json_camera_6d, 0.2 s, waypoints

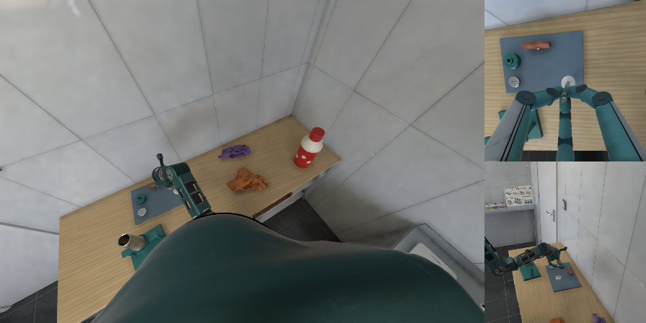R -354 98 795, -23 32 92, 96 21 17, 6, tips 0 -12 152, 10 6 153, -8 5 152. Base. Camera 923, 0 -55 -84
{"arm": {"position": [-0.354, 0.098, 0.795], "rotation": [0.139, -0.926, 0.352, 0.964, 0.208, 0.167], "gripper": 0.006, "thumb": [0.000, -0.012, 0.152], "index": [0.010, 0.006, 0.153], "middle": [-0.008, 0.005, 0.152]}, "base": [0.000, 0.000, 0.000]}

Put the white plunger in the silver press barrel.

{"arm": {"position": [-0.380, 0.106, 0.698], "rotation": [0.068, -0.929, 0.364, 0.969, 0.148, 0.196], "gripper": 0.002, "thumb": [0.000, 0.004, 0.143], "index": [-0.010, -0.008, 0.138], "middle": [0.008, -0.005, 0.140]}, "base": [0.000, 0.000, 0.000]}
